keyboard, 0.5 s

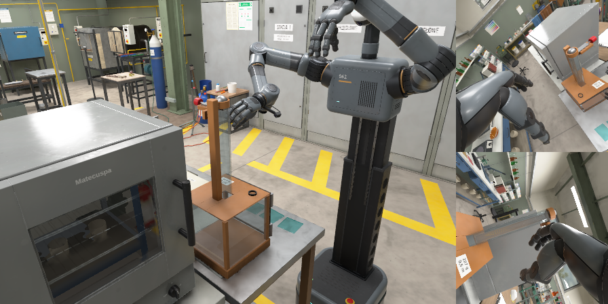R 14 418 1196, -72 64 -27, -18 -54 -82, 55, tips 17 11 123, 27 82 124, 6 82 124, -16 82 121. L 284 129 1010, 0 100 0, 70 0 71, 96, tips 17 13 122, 29 -106 124, 6 -107 125, -18 -107 121. Camera 1725, -1 41 91, 100 3 0

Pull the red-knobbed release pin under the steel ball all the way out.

R> a35 r92 s15 k4 e7 l17 x1
